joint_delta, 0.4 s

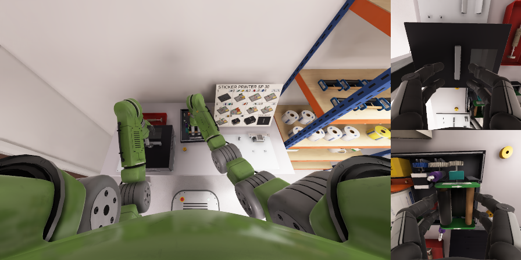R joints -23 16 29 53 138 121 -22, 541 0 84, 0 0 -100, -100 -6 0, 61, tips 18 -38 146, 18 39 146, -18 38 146, -18 -39 146. L joints 10 -37 79 72 118 151 -72, 408 253 188, 0 0 -100, 100 0 0, 46, tips 18 31 147, 18 -31 147, -18 -31 146, -18 31 147. Torso joints 848. Base. Head 0 60. Camera 100 1 827, 50 0 -87, 0 -100 0

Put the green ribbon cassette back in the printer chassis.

R500502493498505489507485t500519496i500472493m500472493r500528493 L500500500500500500500501t500499500i500500499m500500500r500500500 B500500500
